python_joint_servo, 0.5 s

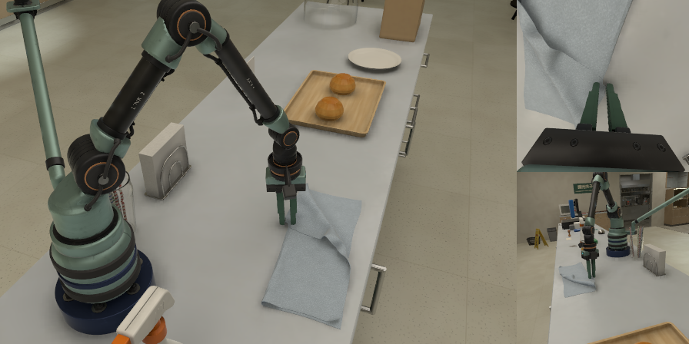R joints -5 35 114 27 -58, 400 38 14, 8 1 -100, -89 44 -6, 13. Camera 47 -614 705, 32 73 -60, 92 -40 -1
arm.servo_j([-0.094, 0.612, 1.987, 0.466, -1.020])
arm.gripper.move(0.013)

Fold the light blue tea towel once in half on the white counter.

arm.servo_j([-0.082, 0.634, 1.956, 0.476, -1.031])
arm.gripper.move(0.000)
